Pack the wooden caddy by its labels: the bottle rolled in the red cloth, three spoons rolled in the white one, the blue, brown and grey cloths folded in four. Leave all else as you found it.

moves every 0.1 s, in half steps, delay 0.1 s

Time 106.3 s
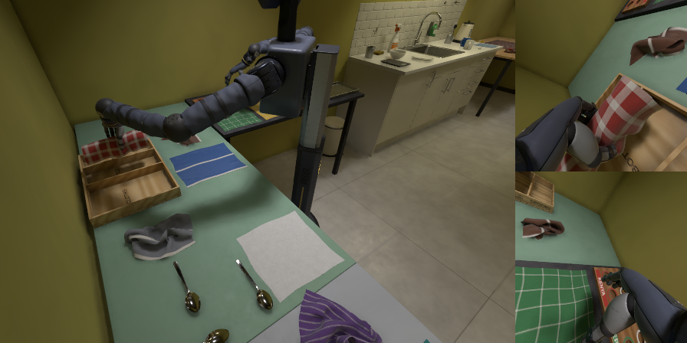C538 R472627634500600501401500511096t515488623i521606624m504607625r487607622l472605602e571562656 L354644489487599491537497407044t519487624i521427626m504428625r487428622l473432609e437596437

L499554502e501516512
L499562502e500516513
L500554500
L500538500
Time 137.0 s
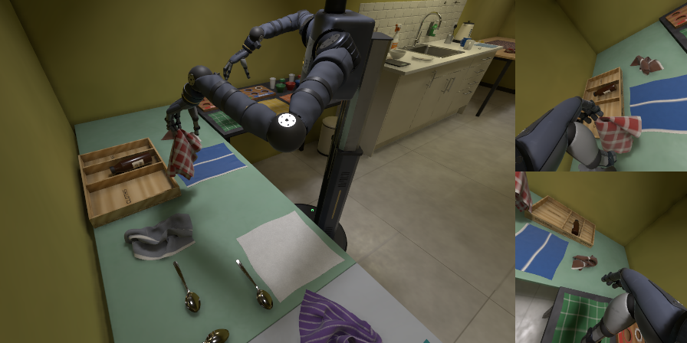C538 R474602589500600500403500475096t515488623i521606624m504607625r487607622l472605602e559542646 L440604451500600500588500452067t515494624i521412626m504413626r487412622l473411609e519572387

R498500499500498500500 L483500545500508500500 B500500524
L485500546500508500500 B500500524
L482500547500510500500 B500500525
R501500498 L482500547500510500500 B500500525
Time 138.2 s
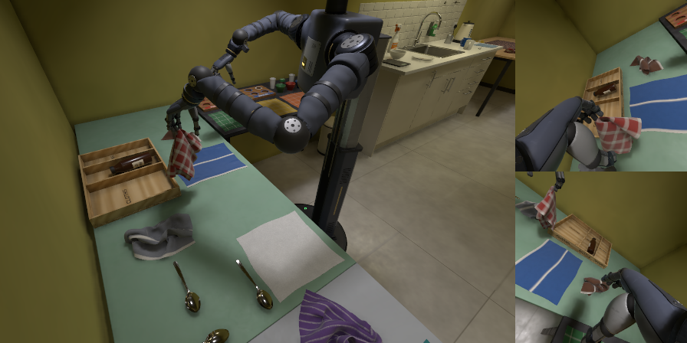C538 R458602562500600500412500453096t515488623i521606624m504607625r487607622l472605602e528542638 L440604451501600500588500453067t515494624i521412626m504413626r487412622l473411609e523576394

L483500545500508500500 B500500524
L483500545500510500500 B500500524
R501500503 L483500545502510501500 B500500523
L485500546502510501500 B500500522
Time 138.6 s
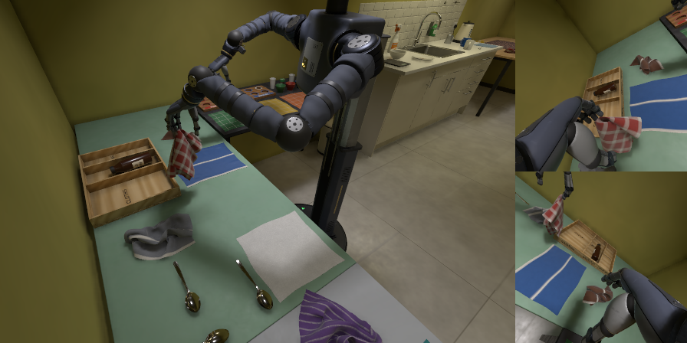C538 R455602554500600500415500447096t515488623i521606624m504607625r487607622l472605602e518542634 L440604451501600500588499453067t515494624i521412626m504413626r487412622l473411609e525576396

R501500503 L485500546499510502500 B500500522
L483498545499508502500 B500500522
R502498501500502500500 L484498544500508500500 B500500521
R502498501 L483500541500508500500 B500500520
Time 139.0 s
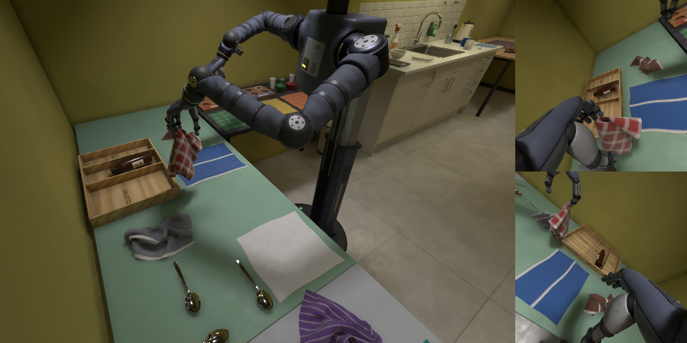C538 R452602546500600500419500442096t515488623i521606624m504607625r487607622l472605602e510541629 L440604452500600500588500453067t515494624i521412626m504413626r487412622l473411609e526576399

R501500503 L486500540500508500500 B500500520
R501500503 L486500540500508500500 B500500520
L487500538500508500500e480492521 B500500519
R501500503 L487498538502508501500 B500500518
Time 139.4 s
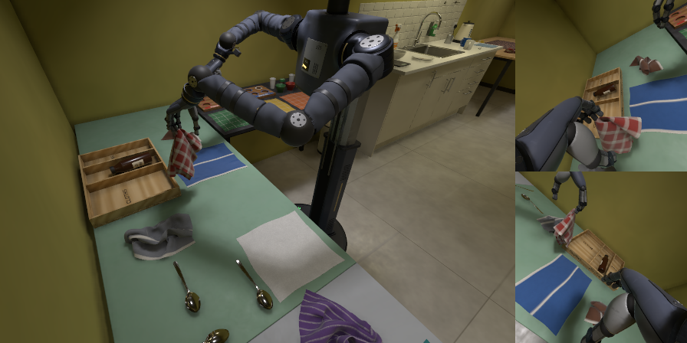C538 R450602539500600500422500437096t515488623i521606624m504607625r487607622l472605602e504541625 L440604452501600500588499452067t515494624i521412626m504413626r487412622l473411609e528575402

R503500504 L486498536501508503500 B500500517
R503500504 L486500536500508500500 B500500516
R501498503500502500500 L489500535500506500500 B500500515
R501500503 L490500533500506500500 B500500515
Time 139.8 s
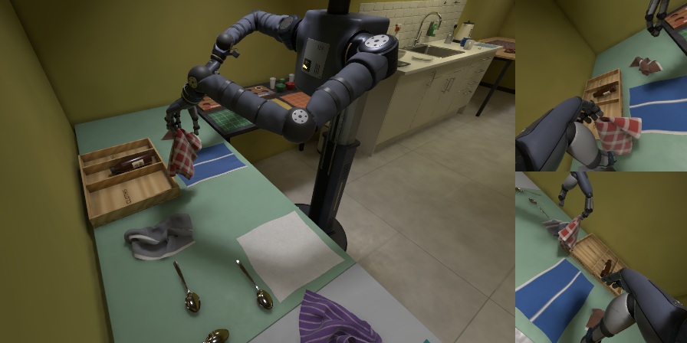C538 R449602533500600500425500433096t515488623i521606624m504607625r487607622l472605602e498540621 L440604453501600501588500452067t515494624i521412626m504413626r487412622l473411609e528574404

R501500503 L489500530500506500500 B500500514
R501500503 L491498527500506500500 B500500513
R501498503 L491498527499506502500 B500500512
R501498503 L492500525499504502500 B500500511
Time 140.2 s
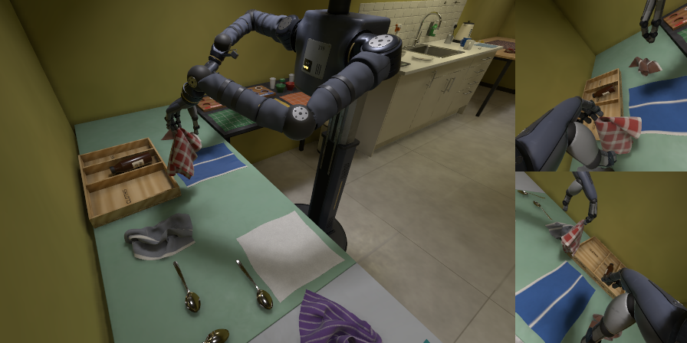C538 R448602527500600500428500431096t515488623i521606624m504607625r487607622l472605602e494540618 L439604453501600500587500451067t515494624i521412626m504413626r487412622l473411609e529573406

R503500504500502500500 L492500525500504500500 B500500510
R502500505 L491500522500504500500 B500500510
L493500519500504500500 B500500509
R501500503 L495500518500504500500 B500500507
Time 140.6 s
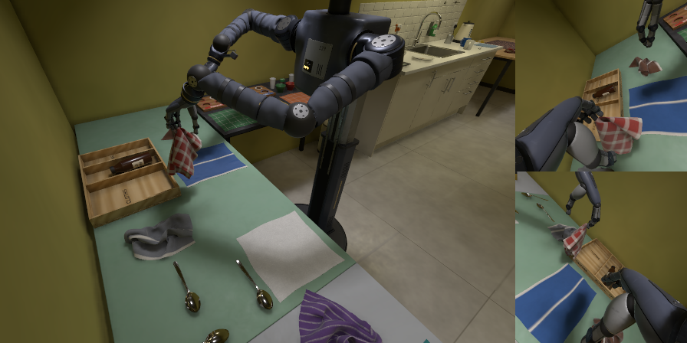C538 R448602525500600500429500429096t515488623i521606624m504607625r487607622l472605602e492539616 L439604454500600500587500451067t515494624i521412626m504413626r487412622l473411609e529573409

R502500505 L495498518502504501500 B500500506
R502500505500502500500 L496498516 B500500505
R502500505 L496500512500502500500 B500500504
L497500510 B500500503
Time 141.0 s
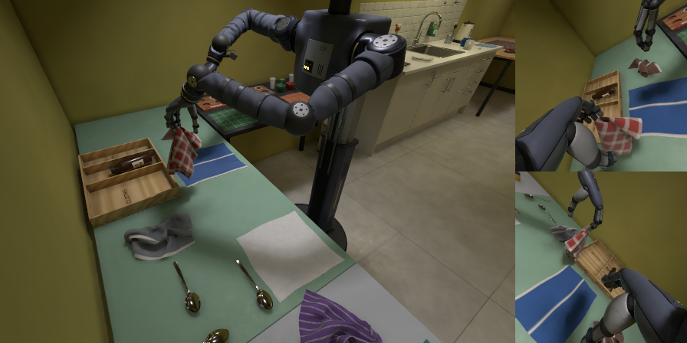C538 R447602523500600500430500429096t515488623i521606624m504607625r487607622l472605602e491538615 L439604455500600501587500451067t515494624i521412626m504413626r487412622l473411609e530572410

R501500503 L498500508500502500500
R500500504 L497500505 B500500501
L497500505500502500500
R501500503500502500500
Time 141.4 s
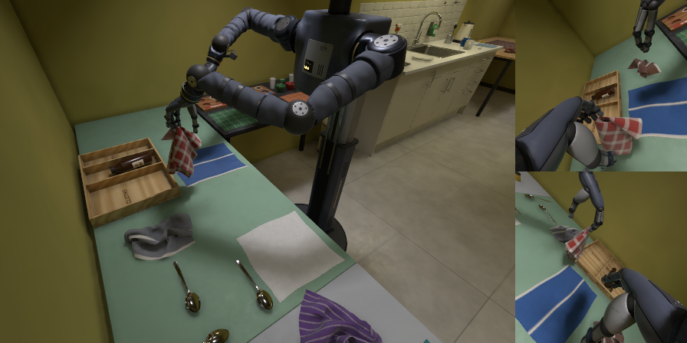C538 R447602523500600500430500428096t515488623i521606624m504607625r487607622l472605602e491537615 L438604456500600500587500450067t515494624i521412626m504413626r487412622l473411609e529572411

R503500504 L501500503
hold
hold
hold
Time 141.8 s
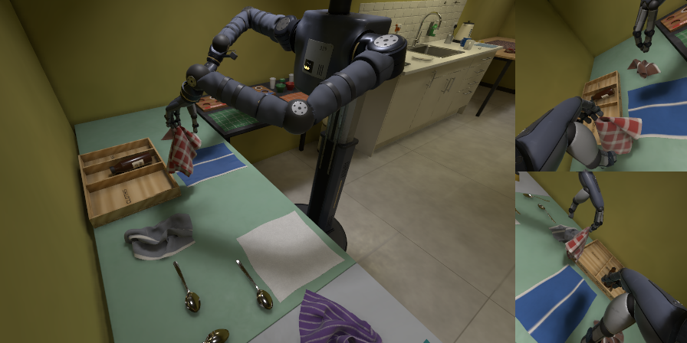C538 R448602524500600500430500429096t515488623i521606624m504607625r487607622l472605602e492537615 L438604457500600500586500449067t515494624i521412626m504413626r487412622l473411609e529572411

hold
hold
hold
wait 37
R505506491496496503500t500508501i500492501m500491500r500492500l500494503 L510498494500498500500
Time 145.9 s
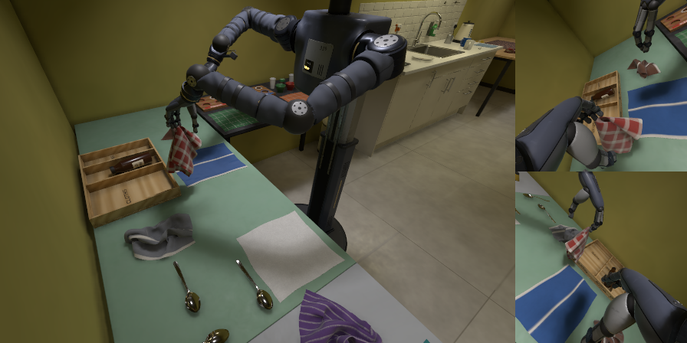C538 R448602524500600500430500429096t515488623i521606624m504607625r487607622l472605602e492537615 L438604457500600500586500449067t515494624i521412626m504413626r487412622l473411609e529572411

R509514482491492504500t500512501i500488501m500487500r500488500l500491505 L522496484500496500500
R515524472487488507500t500512501i500487500m500487500r500488500 L534494475500494500500
R518528462484486510500t500505501i500499500m500499500l501495502 L541492469500492500500
R520532458481484510500t500519501i500492501m500495501r500495500l501495502 L544492467500490500500
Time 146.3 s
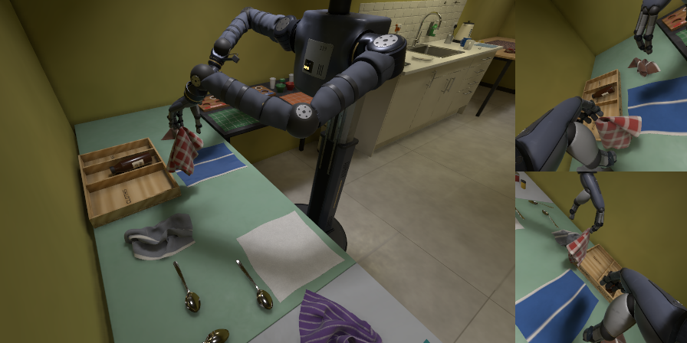C538 R450607518495599491436490424078t515500625i521592625m504594625r488593622l472595607e490539615 L445603452500600500588500453067t515494624i521412626m504413626r487412622l473411609e534574405

R520532461481484510500t500505500i500497500m500498500 L544492467500490500500
R519532463481484510500t501518499i500488500m500493500 L543492469500490500500
R518534462479484509500t500494499i500501499m500498500r500499500 L543492469501490498500
R518534462479484509500 L544492467501492498500
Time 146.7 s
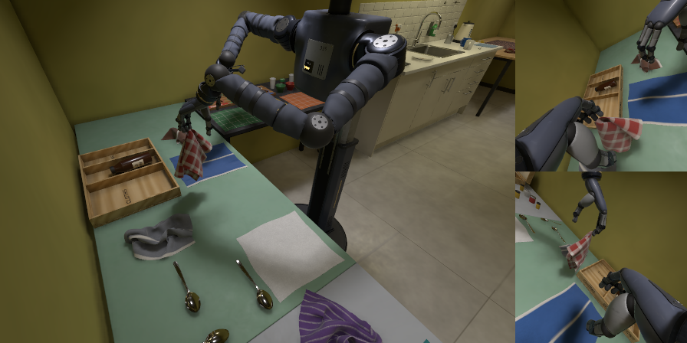C538 R454614508489596475447473419058t516514625i521585626m504589625r488590622l473592608e487544613 L455601445500600500592500461067t515494624i521412626m504413626r487412622l473411609e543576396

R519534460481484510500 L544492467500492500500
R519532460483484511500 L544492467500490500500
R519532460481484510500 L543492469498490499500
R519532460481484510500 L543492469499492497500
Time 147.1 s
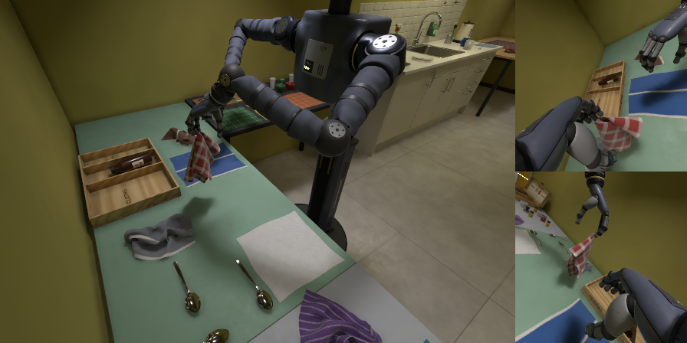C538 R457620500487592462459460418070t515505624i521589625m504589626r488590622l473592608e483553609 L463600438499600500594501467067t515494624i521412626m504413626r487412622l473411609e552578390

R519532460481484510500 L543492469501492498500
R518530462481484510500 L543492469500492500500
R519530460481484510500e530590491 L541492469500492500500
R521520459482484509500e554608492 L533494476500492500500
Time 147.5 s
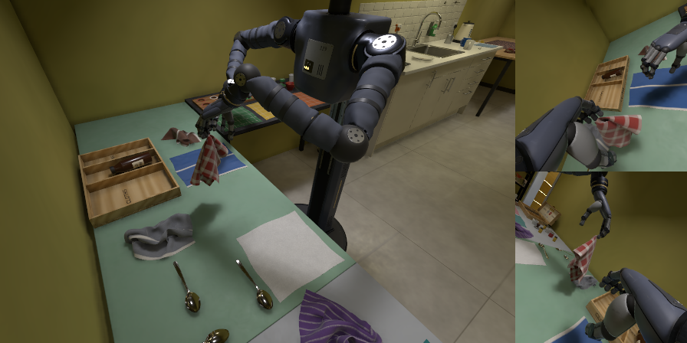C538 R462627491486584448472446421070t515505624i521589625m504589626r488590622l473592608e486569606 L473598431500600500596500473067t515494624i521412626m504413626r487412622l473411609e561578384

R512514477490490506500e586616495 L522496484e521492486
R499518497e591600494 L517496489501496498500
R499516497495498504500e578580484 L516496490
R503512490493496505500 L514498490500498500500
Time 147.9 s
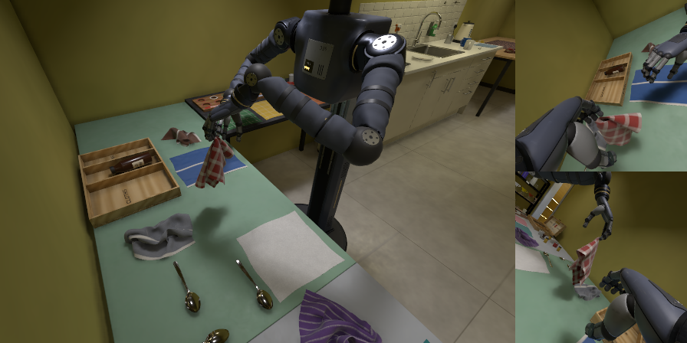C538 R464631486486580441479440423070t515505624i521589625m504589626r488590622l473592608e504591604 L478597428500600500597500477067t515494624i521412626m504413626r487412622l473411609e566577381

R505512487493496505500 L514498487498496499500
R504508488495496502500 L510498489
R501502494497498501500
hold
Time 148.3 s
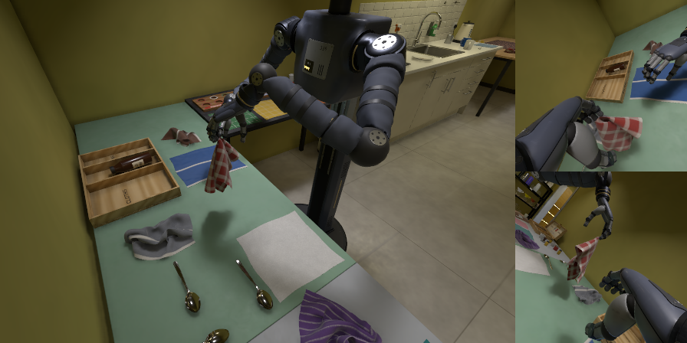C538 R465633484486577437483436425070t515505624i521589625m504589626r488590622l473592608e511599601 L480597425500600500598500478067t515494624i521412626m504413626r487412622l473411609e568576380

hold
hold
hold
hold
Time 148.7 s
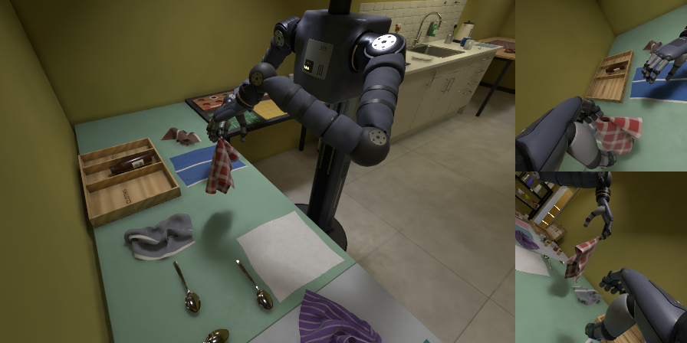C538 R464633484486577437483436425070t515505624i521589625m504589626r488590622l473592608e511599601 L480597426500600500598500478067t515494624i521412626m504413626r487412622l473411609e568576380

hold
hold
hold
L502500501
hold
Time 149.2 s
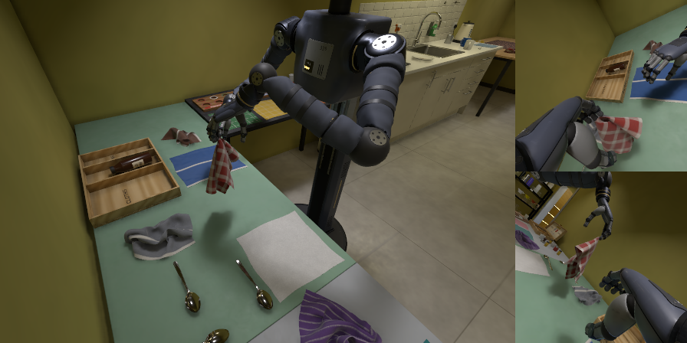C538 R464633484486577437483436425070t515505624i521589625m504589626r488590622l473592608e511599601 L480597426500600500598500478067t515494624i521412626m504413626r487412622l473411609e568576380

hold
hold
hold
hold
